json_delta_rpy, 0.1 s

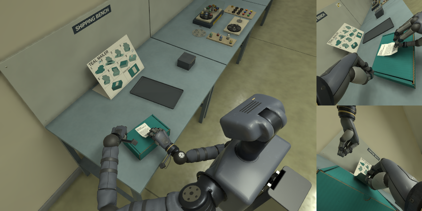R 516 38 109, 87 0 -50, 50 -1 87, 0, tips 16 43 123, 21 52 125, 3 51 123, -11 47 119, -27 51 109. L 586 165 132, 9 -9 -99, -65 75 -12, 0, tips 14 -39 124, 21 -48 125, 4 -49 125, -13 -51 122, -28 -53 110. Base. Camera 21 442 1152, 46 -44 -77, -70 -72 -1

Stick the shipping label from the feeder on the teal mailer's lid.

{"left": {"position": {"x": 2.7, "y": -19.4, "z": -2.8}}}
